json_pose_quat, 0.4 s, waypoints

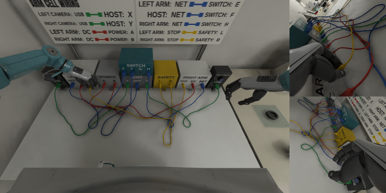R 371 -357 173, 0 0 -100, 65 76 0, 28, tips 15 25 124, 24 68 125, 6 69 125. L 539 309 48, 4 -1 -100, 2 100 0, 6, tips 17 -37 124, 22 -57 126, 6 -58 125. Base. Head 0 55. Camera 124 0 548, 57 0 -82, 0 -100 0
{"right": {"position": [0.371, -0.357, 0.173], "rotation": [0.001, 0.347, 0.938, 0.000], "gripper": 0.028, "thumb": [0.015, 0.025, 0.124], "index": [0.024, 0.068, 0.125], "middle": [0.006, 0.069, 0.125]}, "left": {"position": [0.539, 0.309, 0.048], "rotation": [0.022, 0.009, 1.000, -0.003], "gripper": 0.006, "thumb": [0.017, -0.037, 0.124], "index": [0.022, -0.057, 0.126], "middle": [0.006, -0.058, 0.125]}, "base": [0.000, 0.000, 0.000], "head": [0.001, 0.965]}

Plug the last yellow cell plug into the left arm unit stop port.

{"right": {"position": [0.372, -0.358, 0.172], "rotation": [0.001, 0.350, 0.937, 0.000], "index": [0.023, 0.069, 0.125], "middle": [0.007, 0.069, 0.125]}, "left": {"position": [0.558, 0.307, 0.050], "rotation": [0.027, 0.014, 1.000, -0.003], "gripper": 0.000, "thumb": [0.019, -0.069, 0.108], "index": [0.020, -0.039, 0.119], "middle": [0.005, -0.042, 0.117]}, "base": [0.000, 0.000, -0.001]}
